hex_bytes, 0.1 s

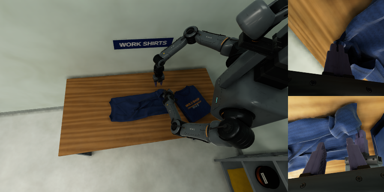R 221 1085 665, 14 98 -14, 96 -10 25, 42. L 319 1188 635, 9 79 60, -64 51 -57, 2. Base. Camera 1271, 7 89 44, 100 -8 0

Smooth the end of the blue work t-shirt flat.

8208047E38378227F786B8097C77FA829850751F82800800800
